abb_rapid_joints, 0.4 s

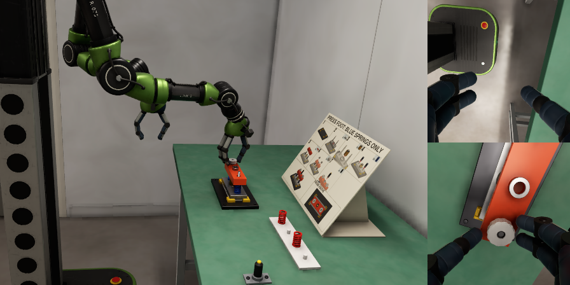R joints -13 10 76 11 -50 162, 568 -97 908, -5 -2 -100, -89 -45 5, 37, tips 0 -27 145, 12 28 147, -12 27 147. L joints -50 -24 115 -30 -68 -125, 289 46 947, -5 0 -100, 100 0 -5, 49, tips 0 34 145, 12 -33 147, -12 -33 147. Torso joints 816. Base. Camera 269 -1329 1366, 17 94 -30, 98 -16 7
T_ROB_R: MoveAbsJ [-12.5,10.4,75.8,11.0,-50.3,161.8], vmax, fine, tool0;
T_ROB_R: g_MoveTo 37.2;
T_ROB_R: Set_thumb [0.0,-27.3,145.4];
T_ROB_R: Set_index [11.5,27.6,146.6];
T_ROB_R: Set_middle [-11.5,26.5,146.6];
T_ROB_L: MoveAbsJ [-49.9,-23.5,115.5,-29.7,-68.5,-125.1], vmax, fine, tool0;
T_ROB_L: g_MoveTo 49.5;
T_ROB_L: Set_thumb [0.0,33.8,145.3];
T_ROB_L: Set_index [11.5,-32.8,146.9];
T_ROB_L: Set_middle [-11.5,-32.8,146.7];
Set_torso [816.3];
Set_base [0.0,0.0,0.0];

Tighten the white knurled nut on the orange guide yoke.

T_ROB_R: MoveAbsJ [-10.2,12.1,73.6,25.4,-57.8,133.9], vmax, fine, tool0;
T_ROB_R: g_MoveTo 37.9;
T_ROB_R: Set_thumb [0.0,-27.8,145.3];
T_ROB_R: Set_index [11.5,26.9,146.6];
T_ROB_R: Set_middle [-11.5,27.4,146.6];
T_ROB_L: Set_thumb [0.0,34.0,145.3];
T_ROB_L: Set_index [11.5,-33.1,146.9];
T_ROB_L: Set_middle [-11.5,-32.4,146.7];
Set_base [0.0,0.1,0.0];
